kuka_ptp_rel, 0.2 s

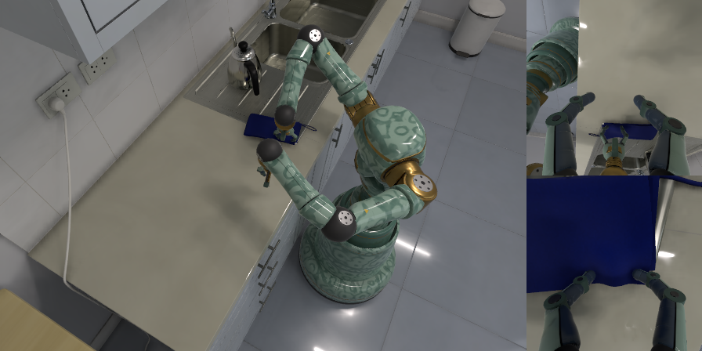R joints -23 134 26 132 -69 71 91, 296 -223 864, -14 -22 -97, -84 55 0, 36, tips 0 -24 96, 0 23 94. L joints 112 17 -82 85 -69 95 38, 410 -26 958, -11 -17 -98, 84 -55 0, 38, tips 0 25 96, 0 -24 97. Torso joints 243. Camera 602 538 1869, -15 -53 -84, -96 28 0

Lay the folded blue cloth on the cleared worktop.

R: PTP_REL {A1 -0.01, A2 0.01, A3 0.02, A4 -0.05, A5 0.03, A6 0.01, A7 -0.04}
R: GRIP(25.1)
R: SET_thumb({thumb_x 0.0, thumb_y 2.8, thumb_z 0.0})
L: PTP_REL {A1 0.00, A2 -0.02, A3 0.00, A4 -0.07, A5 0.00, A6 0.02, A7 -0.04}
